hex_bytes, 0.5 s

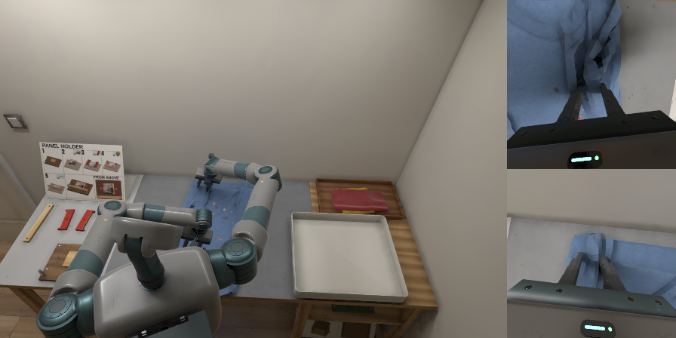R -252 1321 1204, -32 89 32, 94 33 1, 44. L -269 1322 804, -33 95 1, -94 -33 4, 44. Base. Camera 1349, 1 70 71, 100 -2 0

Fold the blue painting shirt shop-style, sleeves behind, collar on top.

80A9176F15EE8017B0A8B7E86F3700A2180F805A8A800800800
